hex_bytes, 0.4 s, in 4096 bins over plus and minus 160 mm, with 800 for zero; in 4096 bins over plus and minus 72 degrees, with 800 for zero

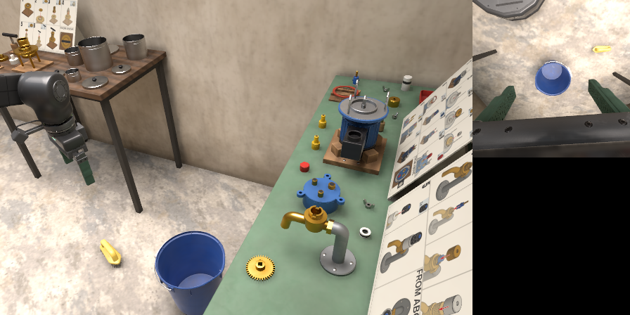R -435 564 709, -2 100 2, -70 -3 71, 110. Base. Camera 1459, -4 61 79, 100 6 0

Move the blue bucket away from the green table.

5B3650C6A7D37F68A0000800800800
